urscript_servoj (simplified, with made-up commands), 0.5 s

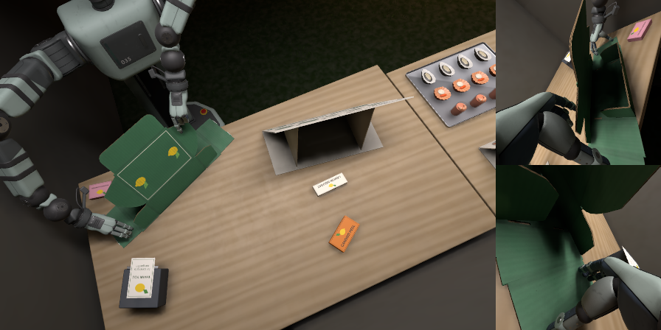R joints 118 38 -10 84 -32 -16 -66, 525 -371 792, 3 2 -100, 78 62 4, 81, tips 12 -12 103, 18 89 104, 3 91 105, -10 91 102. L joints 144 15 50 136 31 13 -12, 381 18 948, 0 0 -100, -82 57 0, 57, tips 13 10 103, 13 -83 105, 5 -37 62, -9 -34 56. Torso joints 679. Base. Camera 928 -10 1732, -33 15 -93, 54 84 -6
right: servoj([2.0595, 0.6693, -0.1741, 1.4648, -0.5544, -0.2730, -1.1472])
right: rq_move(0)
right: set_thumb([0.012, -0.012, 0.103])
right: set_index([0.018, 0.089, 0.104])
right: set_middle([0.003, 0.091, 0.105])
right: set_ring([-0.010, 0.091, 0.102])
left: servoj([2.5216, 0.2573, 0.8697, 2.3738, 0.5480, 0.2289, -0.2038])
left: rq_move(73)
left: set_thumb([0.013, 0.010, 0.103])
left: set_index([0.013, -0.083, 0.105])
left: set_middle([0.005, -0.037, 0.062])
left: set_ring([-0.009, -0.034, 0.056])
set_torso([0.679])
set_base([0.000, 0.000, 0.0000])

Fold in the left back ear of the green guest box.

right: servoj([2.0172, 0.6856, -0.1522, 1.4438, -0.5688, -0.2649, -1.1516])
right: rq_move(21)
right: set_thumb([0.015, 0.008, 0.107])
right: set_index([0.018, 0.088, 0.104])
right: set_middle([0.003, 0.088, 0.106])
left: servoj([2.5006, 0.2481, 0.8723, 2.4183, 0.5310, 0.2817, -0.2216])
left: rq_move(80)
left: set_index([0.013, -0.078, 0.106])
left: set_middle([0.005, -0.036, 0.062])
set_torso([0.678])
set_base([0.000, 0.000, 0.0002])
